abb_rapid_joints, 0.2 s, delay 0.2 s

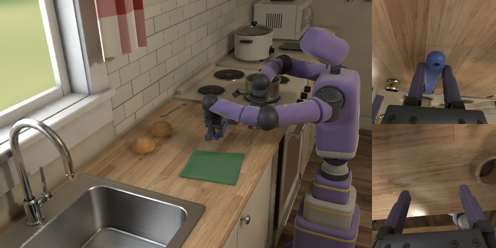R joints 112 -11 -93 78 -82 87 -90, 328 133 66, 14 0 -99, 0 -100 0, 68. L joints 97 51 -86 64 111 -88 -76, 443 240 43, 0 -40 -92, 100 2 0, 23. Torso joints 318. Camera -70 1493 759, 42 -79 -44, -90 -44 -5
T_ROB_R: MoveAbsJ [111.9,-11.3,-93.3,78.5,-81.7,86.8,-90.5], vmax, fine, tool0;
T_ROB_R: g_MoveTo 68.0;
T_ROB_L: MoveAbsJ [97.2,51.4,-86.2,64.5,111.4,-88.5,-75.5], vmax, fine, tool0;
T_ROB_L: g_MoveTo 23.5;
Set_torso [317.8];

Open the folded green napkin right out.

T_ROB_R: MoveAbsJ [112.1,-3.9,-93.6,87.5,-81.9,86.4,-87.5], vmax, fine, tool0;
T_ROB_L: MoveAbsJ [99.6,60.2,-84.4,65.8,110.0,-89.7,-67.6], vmax, fine, tool0;
T_ROB_L: g_MoveTo 0.0;
